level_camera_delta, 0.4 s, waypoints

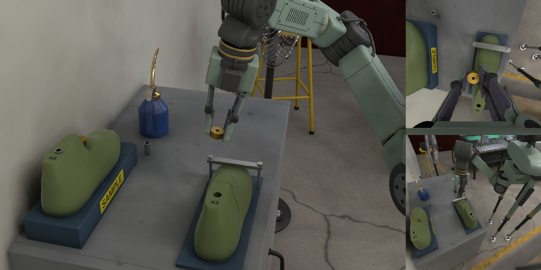R 36 456 809, -17 98 4, 98 17 -8, 23. Base. Camera 1539, 1 51 86, 100 -2 0

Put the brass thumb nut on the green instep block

R517538456496493481477 B500500500
